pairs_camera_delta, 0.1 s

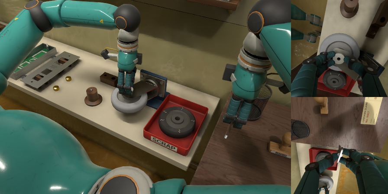R 199 44 534, -1 72 70, -32 66 -68, 2, tips 0 -11 145, 12 12 146, -12 4 145. L -55 -30 770, -3 76 65, 25 -62 74, 20, tips 0 19 145, 12 -18 146, -12 -18 147. Base. Camera 624, 1 -73 -69

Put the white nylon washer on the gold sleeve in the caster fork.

R: position x=+0 y=+0 z=+0 grip=-2 thumb thumb_x=+0 thumb_y=+15 thumb_z=-7 index index_x=+0 index_y=-13 index_z=-6 middle middle_x=+0 middle_y=-10 middle_z=-5 | L: position x=+0 y=+1 z=+1 grip=+2 thumb thumb_x=+0 thumb_y=+2 thumb_z=+0 index index_x=+0 index_y=-2 index_z=+0 middle middle_x=+0 middle_y=-2 middle_z=+0 | base forward=+0 left=+0 turn_left=+0.0
